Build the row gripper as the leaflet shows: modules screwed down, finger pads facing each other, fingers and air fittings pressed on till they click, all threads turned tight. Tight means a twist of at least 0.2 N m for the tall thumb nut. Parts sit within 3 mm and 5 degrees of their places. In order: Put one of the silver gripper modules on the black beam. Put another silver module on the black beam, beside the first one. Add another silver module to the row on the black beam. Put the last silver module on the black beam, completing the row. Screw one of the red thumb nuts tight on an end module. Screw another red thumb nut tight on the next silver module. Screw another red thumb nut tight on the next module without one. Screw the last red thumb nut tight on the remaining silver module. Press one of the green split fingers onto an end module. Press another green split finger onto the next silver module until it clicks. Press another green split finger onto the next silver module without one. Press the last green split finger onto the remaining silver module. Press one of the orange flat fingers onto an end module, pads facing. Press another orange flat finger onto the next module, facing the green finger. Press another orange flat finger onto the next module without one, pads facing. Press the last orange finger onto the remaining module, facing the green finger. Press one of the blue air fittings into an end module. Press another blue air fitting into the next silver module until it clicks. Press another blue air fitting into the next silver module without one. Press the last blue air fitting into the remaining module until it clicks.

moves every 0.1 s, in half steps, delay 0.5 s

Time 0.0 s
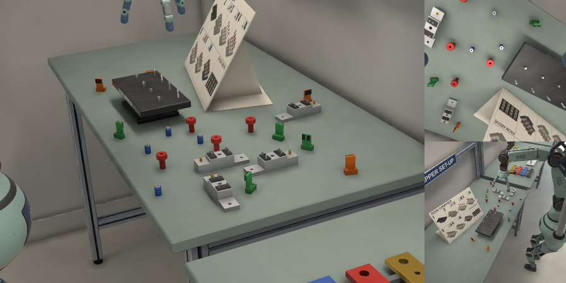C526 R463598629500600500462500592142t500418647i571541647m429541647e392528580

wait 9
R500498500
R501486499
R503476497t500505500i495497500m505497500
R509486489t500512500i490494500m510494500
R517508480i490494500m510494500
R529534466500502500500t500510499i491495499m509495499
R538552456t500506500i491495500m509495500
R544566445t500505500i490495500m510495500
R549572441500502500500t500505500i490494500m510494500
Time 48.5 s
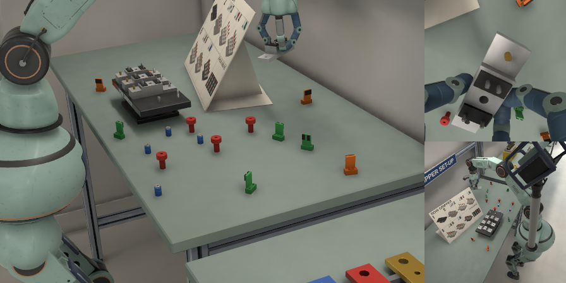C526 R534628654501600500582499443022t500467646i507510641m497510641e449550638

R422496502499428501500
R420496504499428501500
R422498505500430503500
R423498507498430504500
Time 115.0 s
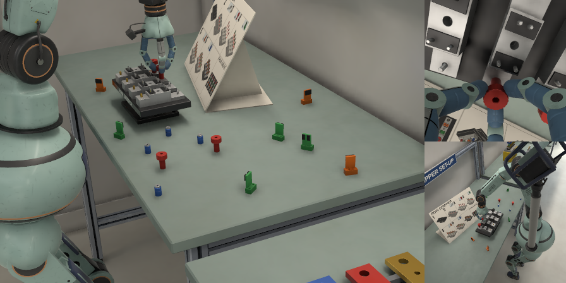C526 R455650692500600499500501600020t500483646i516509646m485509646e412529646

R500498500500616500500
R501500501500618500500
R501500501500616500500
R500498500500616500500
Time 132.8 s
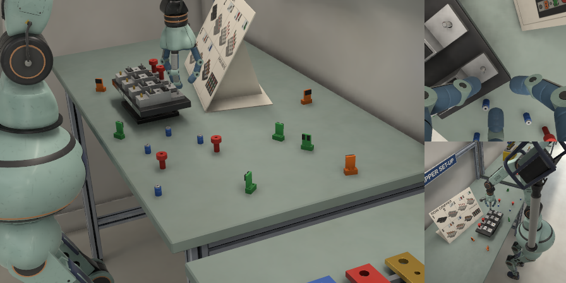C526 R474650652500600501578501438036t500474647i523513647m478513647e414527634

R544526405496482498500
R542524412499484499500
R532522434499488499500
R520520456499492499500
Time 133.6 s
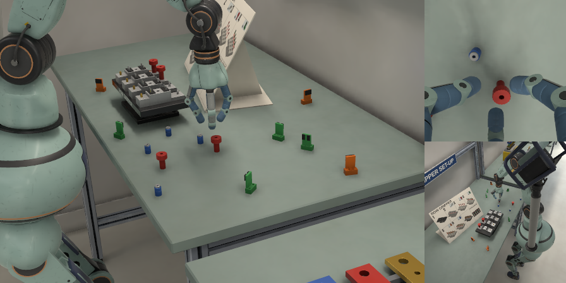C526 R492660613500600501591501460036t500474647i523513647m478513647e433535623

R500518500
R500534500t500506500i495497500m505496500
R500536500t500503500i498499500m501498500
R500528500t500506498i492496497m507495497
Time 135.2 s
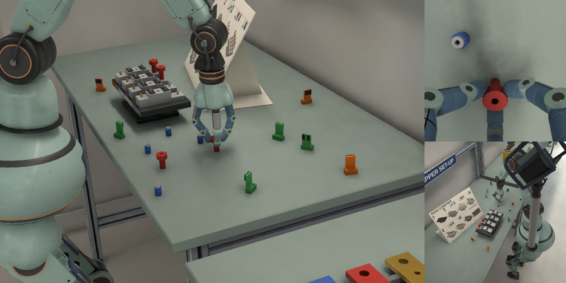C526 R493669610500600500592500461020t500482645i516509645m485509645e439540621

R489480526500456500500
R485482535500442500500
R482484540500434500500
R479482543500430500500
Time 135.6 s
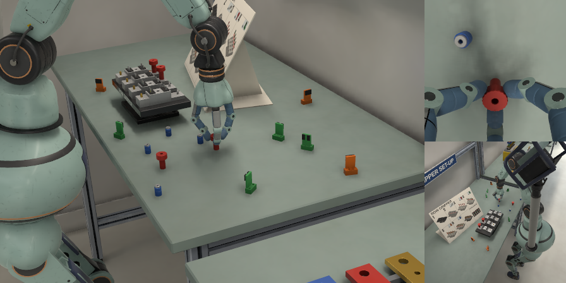C526 R493666611500600500594500465020t500482645i516509645m485508645e437538622

R479482543500430500500
R481482541500430500500
R481484541500430500500
R482482543500430500500
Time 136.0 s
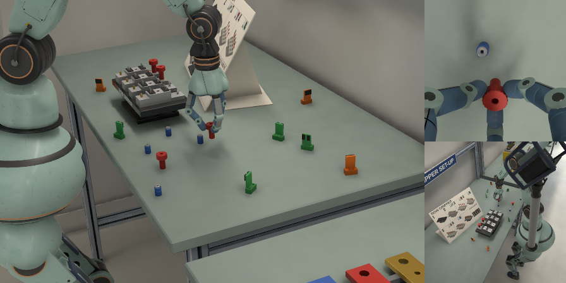C526 R490662618500600500600500505020t500482645i516509645m485508645e432535625

R481482541500428500500
R481482541500428500500
R482482543500430500500
R480482544500430503500
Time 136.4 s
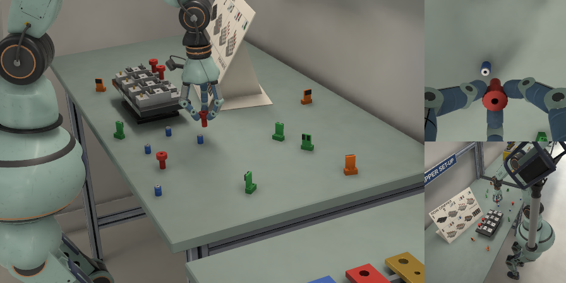C526 R485658627501600500583499555020t500482645i516509645m485508645e426532628

R481482541499430501500
R481482541500428500500
R481482541500430500500
R481484541500430500500
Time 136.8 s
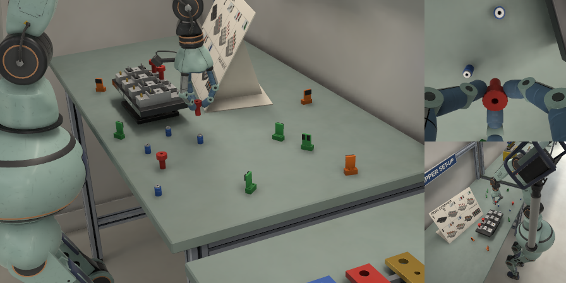C526 R481654636502600500543500590020t500482645i516509645m485508645e420529631

R479484543500430500500
R479482543501430501500
R481482541501430501500
R482482543500430500500
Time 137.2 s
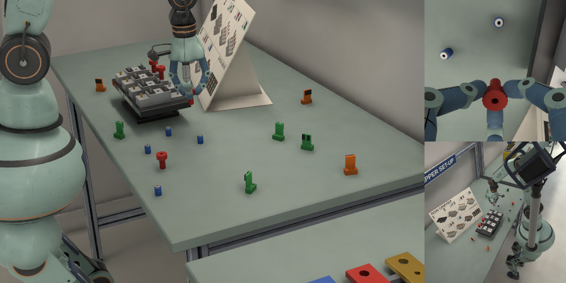C526 R476650645501600500491501600020t500482645i516509645m485508645e415527633

R482482543500430500500
R481482541500430500500
R481482541500430500500
R481482541500430500500
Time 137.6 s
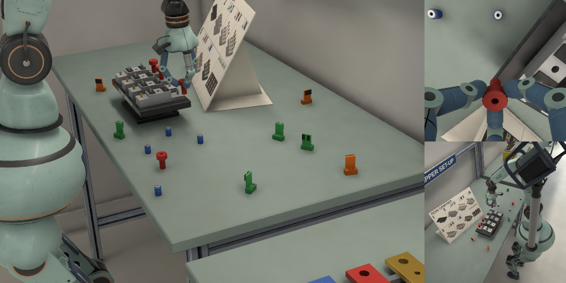C526 R472646654501600500441500581020t500482645i516509645m485508645e410526634

R481484541500430500500
R482486543500430500500
R482490543500430500500
R482502537500438500500
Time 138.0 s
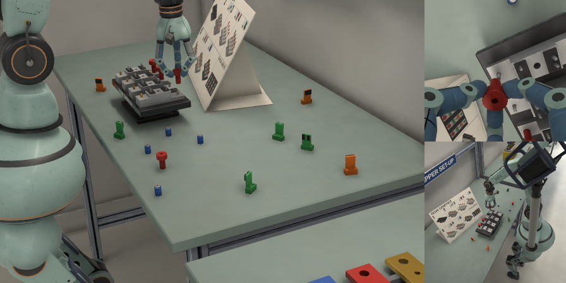C526 R468643663501600500408501539020t500482645i516509645m485508645e407525634

R486514529500450500500
R490524519500466500500
R495530510500482500500
R498520504
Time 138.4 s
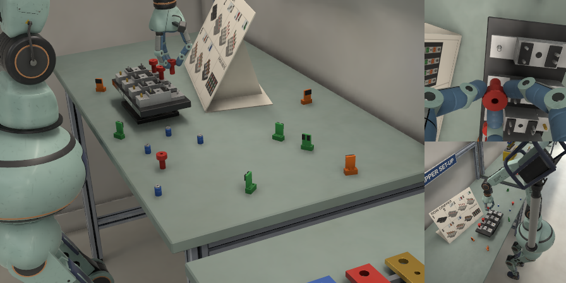C526 R464640673502600500401502487020t500482645i516509645m485508645e405524635

hold
R500500500
hold
R500502500
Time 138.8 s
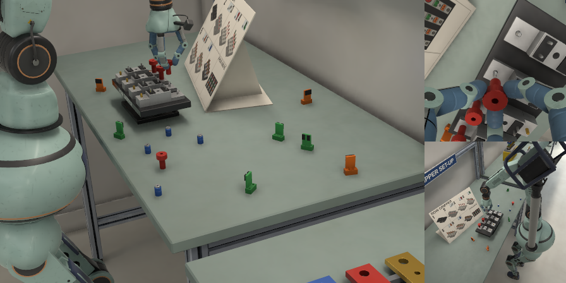C526 R461644677502600500408502461020t500482645i516509645m485508645e408526637

R500506500
R500508500
R500510500499500499500
R499510501
R499510501
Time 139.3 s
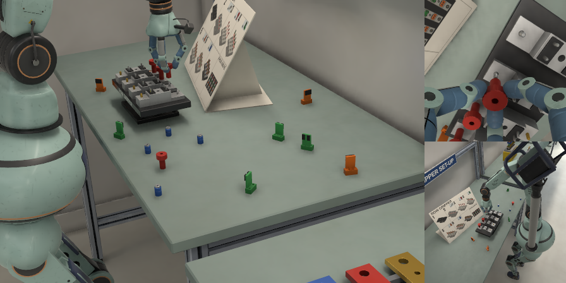C526 R461645677502600500408502461020t500482645i516509645m485508645e408526638

R500510500
R500510500
R499510499
R499510499
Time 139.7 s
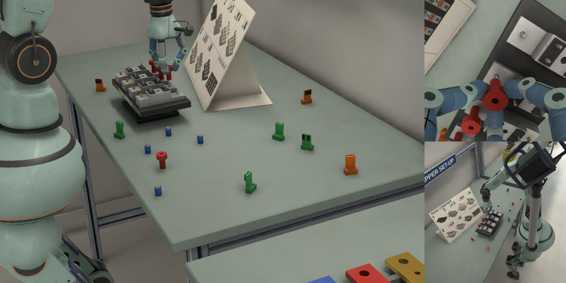C526 R461647677502600500408502461020t500482645i516509645m485508645e409526639

R500510500
hold
hold
R500502500500530500500
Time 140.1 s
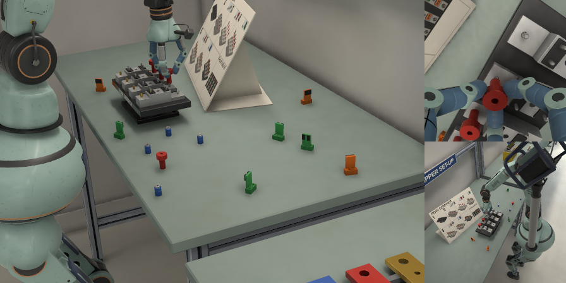C526 R461649677502600500408502461020t500482645i516509645m485508645e410527640

R500500500503562500500
R500500500503590500500
R500500500503608500500
R500500500503614500500
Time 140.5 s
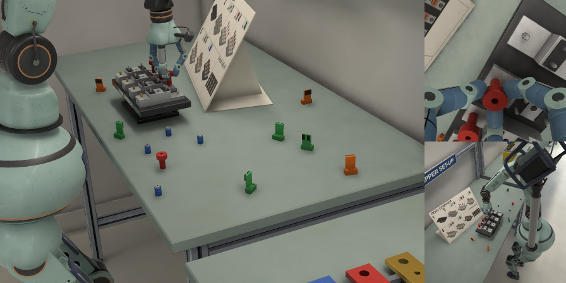C526 R461651677502600500408502461020t500482645i516509645m485508645e411527640

R500500500503616500500
R500500500501618501500m513492493
R500500500501616501500
R500500500503616500500
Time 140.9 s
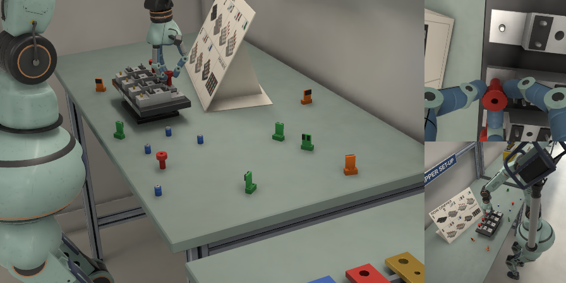C526 R461651677502600500402502522020t500482645i516508645m485509645e411527640

R499500499503616500500
R500500500503616500500
R500500500503616500500
R500498500503616500500
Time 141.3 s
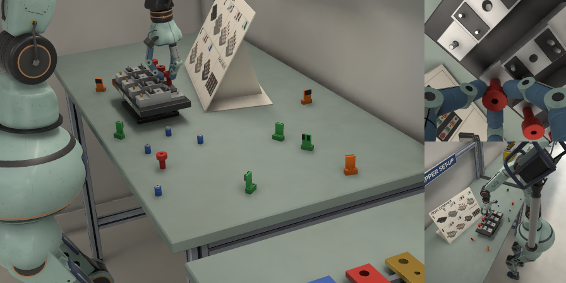C526 R461651677502600499454501589020t500482645i516509645m485508645e411527640

R500498500503616500500
R500498500501616501500
R500498500501616501500
R500498500503618500500
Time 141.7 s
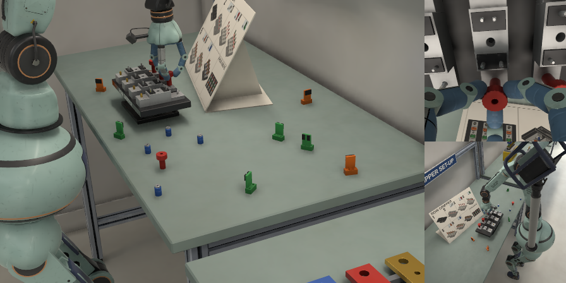C526 R461651677502600500539500592020t500482645i515509645m484509645e411527640

R500498500501616499500
R500498500500618500500
R500498500501616501500
R500498500503616500500
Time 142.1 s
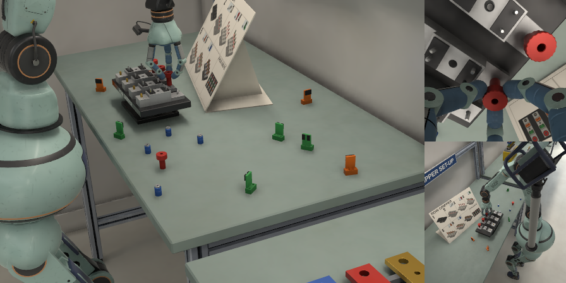C526 R461651677501600500596499529020t500482645i515509645m484509645e412527640

R500498500500618500500
R500496500500618500500
R500496500500616500500
R500498500500616500500
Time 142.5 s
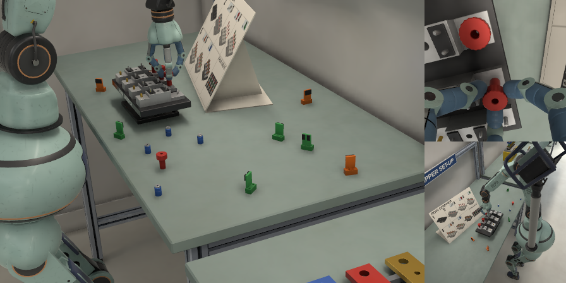C526 R461651677500600500584500446020t500482645i515509645m484509645e412527640

R500498500500614500500t500508496i489494494m510494494
R500496500500598500500t500503499i496498499m504498499
R500496500500578500500t500499500i501501500m499501500
R500496500500544500500t500497500i502501500m497501500
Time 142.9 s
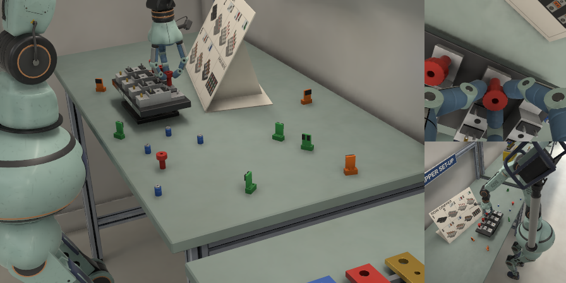C526 R461651677500600500512500401020t500482645i515509645m484509645e412527640

R500498500500514500500
hold
hold
R500500500500470500500
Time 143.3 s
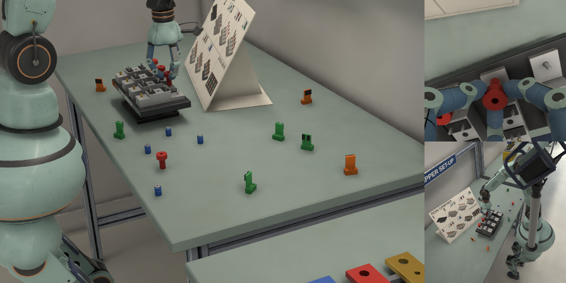C526 R461650677500600500442500419022t500481646i517509646m484510646e412527640

R500500500500436500500
R500500500500410500500t500499500i501501500m499501500
R500500500500392500500t500498501i502501501m499502501
R500500500500386500500
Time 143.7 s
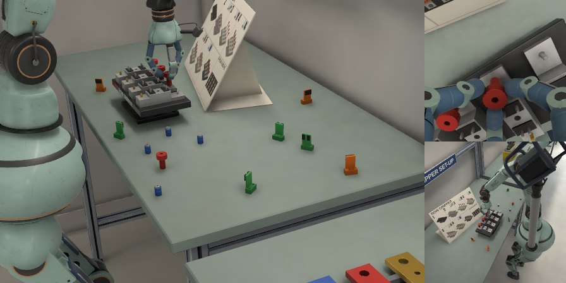C526 R461650677500600500437500422026t500478645i518510645m481510645e412527640

R500500500500384500500i502501501m499501501
R500500500500382500500t500499500m499501500
R500500500500384500500t500499500
R501500499500384500500i501501500
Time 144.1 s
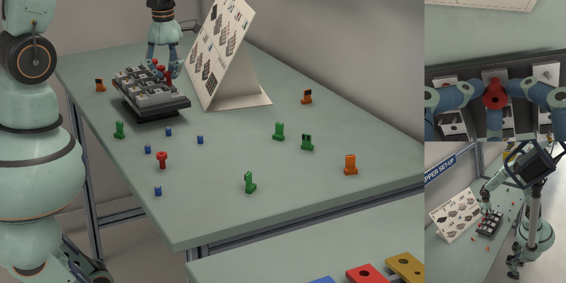C526 R461650677500600500495500400028t500478646i518511645m481511645e412527640

R501500499500382500500m499500500
R500500500500382500500
R500500500500384500500
R500500500500384500500
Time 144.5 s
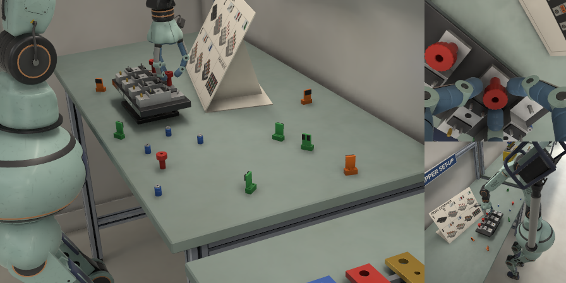C526 R461650677500600500573500432031t500476646i520511646m480512646e412527640

R500500500499384501500
R500500500499384501500
R500500500500382500500
R500500500500384500500
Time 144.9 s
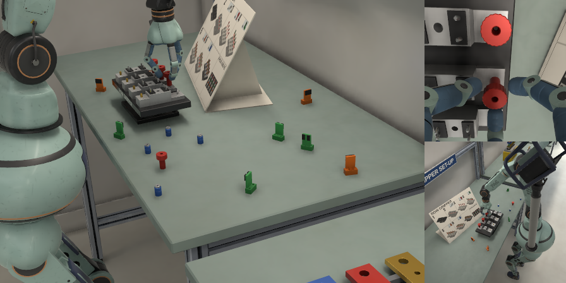C526 R462650677500600500599500513032t500476646i521512646m479512646e411527640

R500500500500384500500
R500500500500384500500
R500500500500384500500
R500500500500386500500
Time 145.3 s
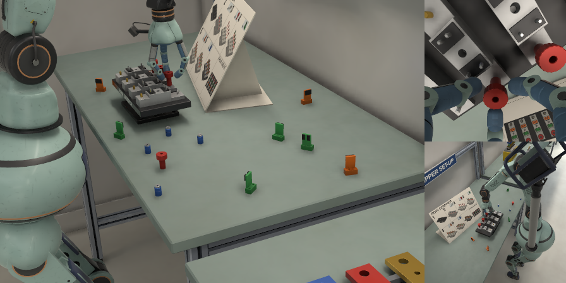C526 R462650677500600500554500584033t500476646i521512646m479512646e412527640

R500500500500384500500
R500500500499382499500
R500500500499384499500
R500500500500384500500
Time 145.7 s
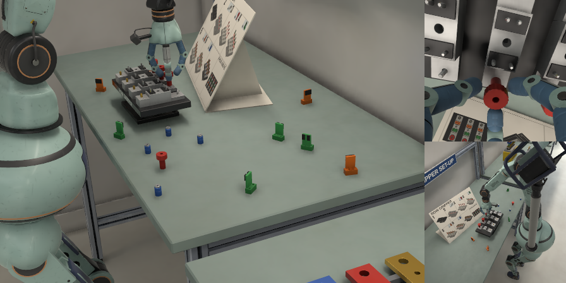C526 R462650677500600500470500595033t500476646i521512646m479512646e412527640

R500500500500386500500t500504500i496498500m503498500
R500500500500400500500
R500500500500424500500t500504500m503498500
R500500500500458500500t500504500i496498500m504498500
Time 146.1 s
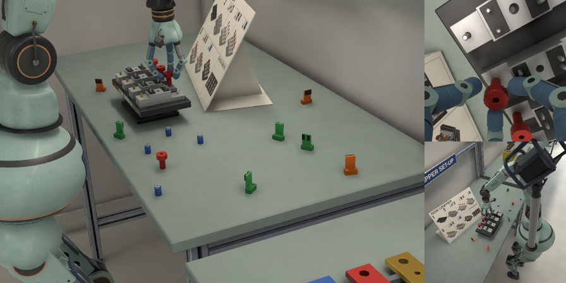C526 R462650677500600500407500538033t500476646i521512646m479512646e411527640

R500500500500492500500t500504500i496498500
R500500500500530500500t500504500i496497500m500501500
R500500500500562500500t500503499i496497498m504498498
R500500500500588500500t500508496i489494494m511493494
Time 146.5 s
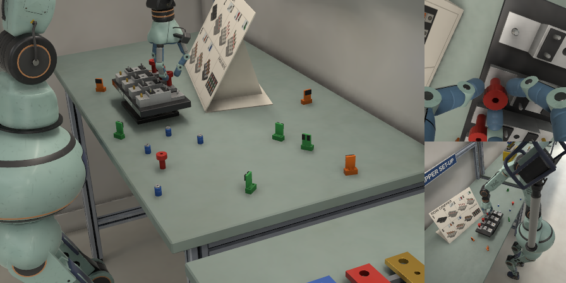C526 R462650677500600500406500467026t500479646i518511646m481510646e412527640

R500502500500606500500t500512493i484491490m516489491
R500500500500614500500t500513493i482491489m517489490
R500500500500616500500i483491490m516490491
R500500500500616500500
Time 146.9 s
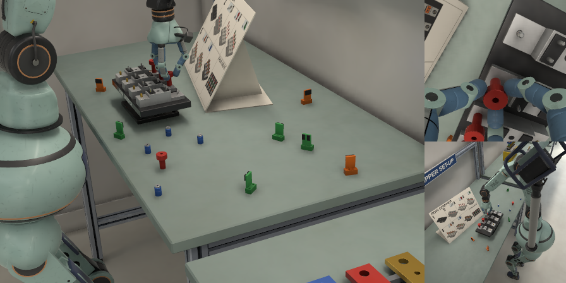C526 R462650677500600500401500484023t500481647i517509647m482511646e412527640

R501500501500618500500
R501500501500616500500
R501498501500618500500
R501500501500616500500
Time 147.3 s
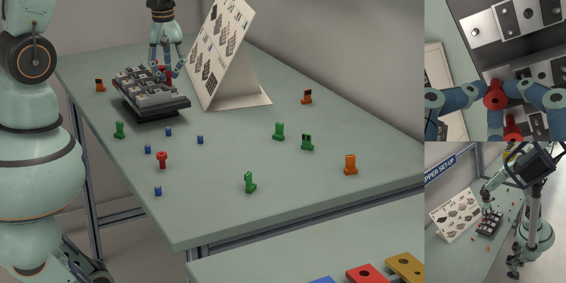C526 R461650677500600500421500561020t500483646i515509646m484509646e412527640

R500500500500616500500
R501500499501616499500
R501500499500616500500
R500500500500616500500
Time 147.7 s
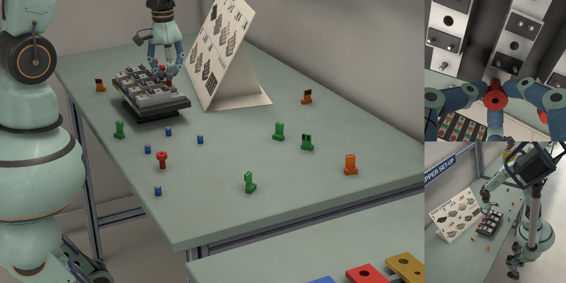C526 R461650677500600500498500600020t500482646i515509646m484509646e412527640

R501500499500616500500
R501500499500616500500i483493491m514490492
R501500499500618500500
R501500499501616499500
